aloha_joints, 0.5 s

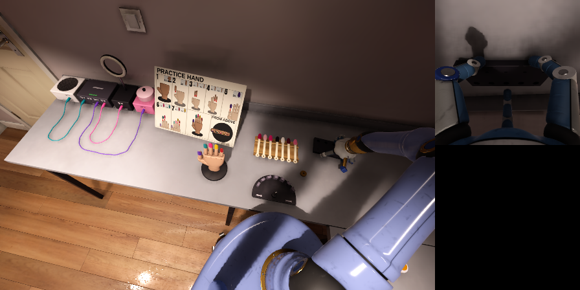R joints 18 62 17 87 -22 14 -68, 661 -31 28, 35 10 -93, 22 96 19, 84, tips 0 -51 146, 44 24 146, -43 25 146. Torso joints 596. Base. Head 33 59. Camera -4 188 825, 43 28 -86, 54 -84 0
[0.316, 1.075, 0.301, 1.521, -0.380, 0.243, -1.179, 0.59, 0.000, -0.051, 0.146, 0.044, 0.024, 0.146, -0.043, 0.025, 0.146, 0.596, 0.000, 0.000, 0.000, 0.576, 1.032]

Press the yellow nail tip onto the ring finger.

[0.256, 1.175, 0.326, 1.283, -0.374, 0.373, -1.185, 0.58, 0.000, -0.049, 0.147, 0.043, 0.025, 0.146, -0.043, 0.025, 0.147, 0.596, 0.000, 0.000, 0.000, 0.576, 1.032]
